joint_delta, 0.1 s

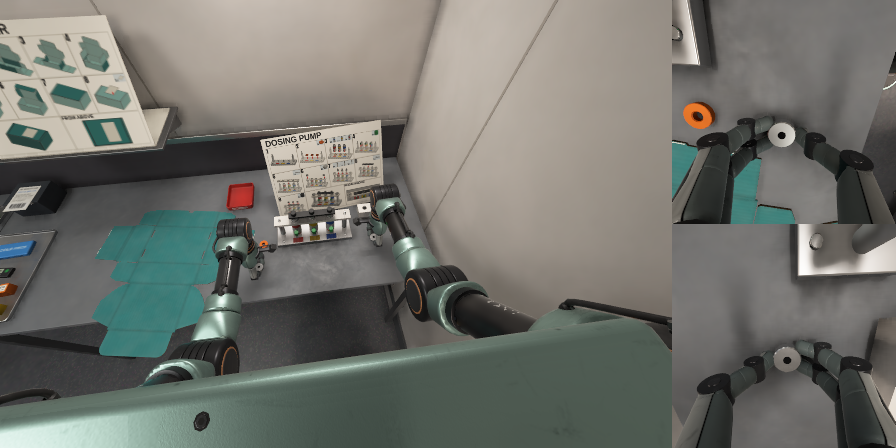R joints 27 -4 53 -4 -80 1, 552 -202 18, 0 -1 -100, 100 2 0, 20, tips 0 -17 145, 12 20 146, -12 20 146. L joints 13 -4 74 -4 -86 2, 487 208 19, 0 1 -100, -100 -1 0, 21, tips 0 19 145, 12 -20 147, -12 -18 146. Torso joints 908. Base. Head -7 57. Camera 123 -9 807, 54 -7 -84, -13 -99 0

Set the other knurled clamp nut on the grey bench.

R505501490501505500501t500499500i500502500m500502500 L501500499500500500501t500501500i500499500m500499500 B500500500
